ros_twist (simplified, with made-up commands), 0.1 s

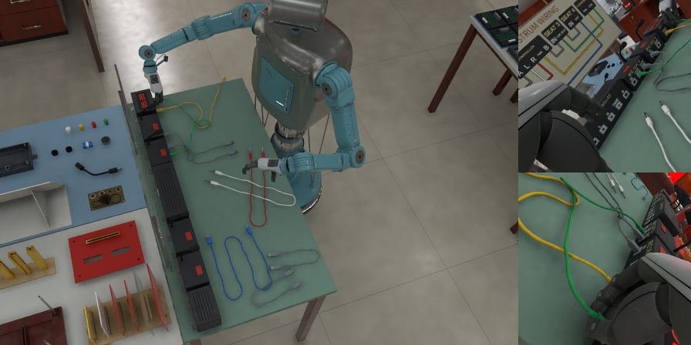R 463 -428 36, 8 -3 -100, 34 94 0, 8, tips 17 37 123, 22 59 125, 4 60 126. L 421 255 183, 19 -23 -96, -61 73 -30, 96, tips 15 12 123, 21 -106 124, 4 -106 125. Base. Camera 1136 1001 1795, -37 -39 -84, -77 64 4

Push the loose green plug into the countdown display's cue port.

right_twist: {linear: {x: -0.005, y: 0.006, z: 0.003}, angular: {x: 0.00, y: 0.00, z: 0.00}}
right_gripper: {position: 0.009}
right_thumb: {thumb_x: -0.002, thumb_y: -0.010, thumb_z: 0.000}
right_index: {index_x: 0.000, index_y: 0.000, index_z: 0.000}
right_middle: {middle_x: -0.004, middle_y: 0.014, middle_z: 0.003}
left_twist: {linear: {x: 0.000, y: 0.000, z: 0.000}, angular: {x: 0.00, y: 0.00, z: 0.00}}
left_gripper: {position: 0.096}
left_thumb: {thumb_x: 0.000, thumb_y: 0.000, thumb_z: 0.000}
left_index: {index_x: 0.000, index_y: 0.000, index_z: 0.000}
left_middle: {middle_x: 0.000, middle_y: 0.000, middle_z: 0.000}
cmd_vel: {linear: {x: 0.004, y: -0.002}, angular: {z: 0.00}}
